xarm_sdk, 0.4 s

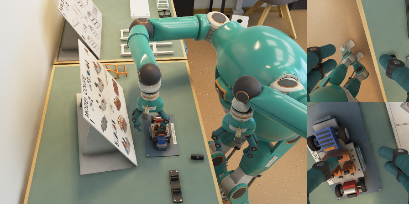R 484 51 59, -1 2 -100, 84 -54 -2, 60, tips 0 -36 145, 12 36 147, -12 46 146. L 334 327 170, 0 0 -100, 79 -62 0, 60, tips 0 39 146, 12 -38 147, -12 -38 147. Base. Camera 827 895 1002, -28 -68 -67, -93 38 1
right.set_servo_cartesian([484.1, 50.7, 58.6, -178.7, -0.4, 57.3])
right.set_gripper_position(404)
right.move_thumb(0.0, -36.0, 144.8)
right.move_index(11.5, 36.0, 146.8)
right.move_middle(-11.5, 46.0, 146.4)
left.set_servo_cartesian([334.2, 327.1, 169.6, 180.0, 0.0, 52.0])
left.set_gripper_position(404)
left.move_thumb(0.0, 38.9, 145.6)
left.move_index(11.5, -38.3, 146.7)
left.move_middle(-11.5, -38.0, 146.7)
base.move(0.0, 0.0, 0.0)

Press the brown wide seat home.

right.set_servo_cartesian([485.0, 51.2, 82.2, -179.8, 0.0, 57.4])
right.set_gripper_position(429)
right.move_thumb(0.0, -40.2, 147.1)
right.move_index(11.5, 36.5, 146.5)
right.move_middle(-11.5, 46.3, 146.4)
left.set_servo_cartesian([334.8, 327.2, 169.7, 180.0, 0.0, 52.0])
left.set_gripper_position(407)
left.move_thumb(0.0, 38.3, 145.5)
left.move_index(11.5, -38.4, 146.6)
left.move_middle(-11.5, -38.3, 146.7)
base.move(0.1, 0.0, 0.0)
